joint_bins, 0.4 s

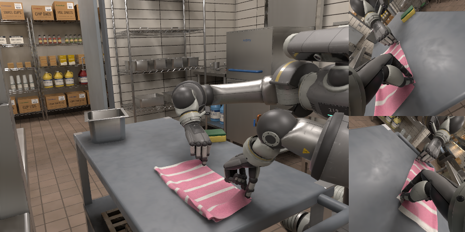R joints 116 62 -70 112 107 -68 -37, 646 -170 874, 0 0 -100, 13 99 0, 0, tips 12 31 106, 14 42 105, 5 37 58, -8 34 52, -17 33 47. L joints 118 38 -71 104 99 -70 -29, 663 22 873, 0 0 -100, 2 100 0, 0, tips 13 -30 105, 15 -41 105, 5 -37 62, -8 -34 55, -18 -33 50. Torso joints 79. Camera 1069 449 1201, -46 -85 -24, -87 48 -4

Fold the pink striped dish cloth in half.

134 127 133 128 132 120 133 0 128 128 128 128 128 128 128 128 125 128 128 126 127 128 126 134 128 132 129 133 122 132 0 129 124 126 129 132 125 128 128 126 128 128 126 129 128 127 128
